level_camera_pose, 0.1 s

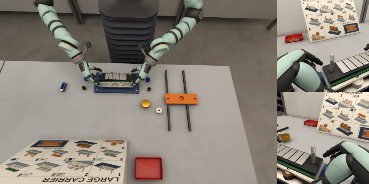R -180 728 387, 65 76 -1, -1 -1 -100, 51, tips 12 -4 105, 13 82 106, 5 36 62. L -10 728 385, -65 76 0, 1 0 100, 50, tips 13 4 105, 13 -82 105, 5 -36 62. Base. Camera 792, 2 92 39, 100 -3 0
R455682347565576499499499400051t500500500i500500500m500500500 L498682346435576500501500600050t500500500i500500500m500500500 B500500500

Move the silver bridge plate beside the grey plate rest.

R457683347565576499499499400050 L495683346435576500501500600051t500501500i500501500
